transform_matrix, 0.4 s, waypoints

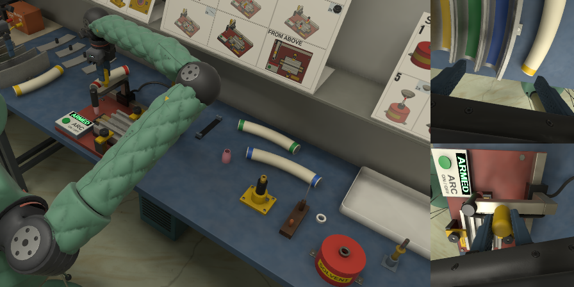R 621 173 203, 0 0 -100, 95 31 0, 28. L 507 652 167, 0 0 -100, 0 -100 0, 110. Camera -112 -808 992, 62 40 -68, 60 -79 8
right matrix: -0.310 0.951 -0.001 0.621 0.951 0.310 0.001 0.173 0.001 -0.001 -1.000 0.203; gripper: 0.028
left matrix: 1.000 0.000 -0.002 0.507 0.000 -1.000 -0.001 0.652 -0.002 0.001 -1.000 0.167; gripper: 0.110

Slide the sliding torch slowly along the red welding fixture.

right matrix: -0.310 0.951 -0.001 0.621 0.951 0.309 -0.004 0.170 -0.004 -0.002 -1.000 0.203; gripper: 0.022
left matrix: 1.000 0.000 -0.002 0.507 0.000 -1.000 0.000 0.652 -0.002 0.000 -1.000 0.167
